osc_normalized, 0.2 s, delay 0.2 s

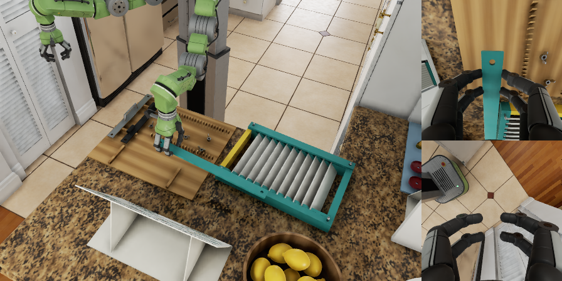R 490 -347 114, 0 0 -100, 90 -43 0, 27, tips 18 -21 130, 18 22 131, -18 22 131, -18 -21 131. L 542 423 122, 1 1 -100, -98 -20 -1, 27, tips 19 21 145, 18 -22 145, -18 -21 145, -18 22 145. Base. Camera 1123 1068 1053, -54 -43 -72, -65 76 3

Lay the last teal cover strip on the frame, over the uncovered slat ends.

[0.000, 0.002, 0.001, 0.000, 0.000, 0.000, 0.58, 0.000, 0.000, 0.000, 0.000, 0.000, 0.000, 0.000, 0.000, 0.000, 0.000, 0.000, 0.000, -0.177, 0.274, -0.002, 0.008, 0.002, -0.007, 0.80, 0.000, 0.000, 0.000, 0.000, 0.000, 0.000, 0.000, 0.000, 0.000, 0.000, 0.000, 0.000, 0.000, 0.000, 0.000]
